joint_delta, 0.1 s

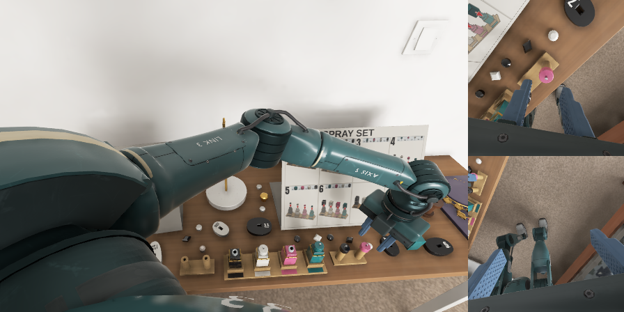R joints -21 137 35 116 -49 77 -137, 373 -242 413, 0 0 -100, 0 -100 0, 110. L joints 76 3 -96 61 -99 78 -135, 517 -13 113, 0 1 -100, -26 -97 -1, 37. Torso joints 450. Base. Head 42 42. Camera 92 56 624, 55 50 -67, 67 -74 0

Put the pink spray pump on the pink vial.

L498497499492497495497500 B500500500 E500500
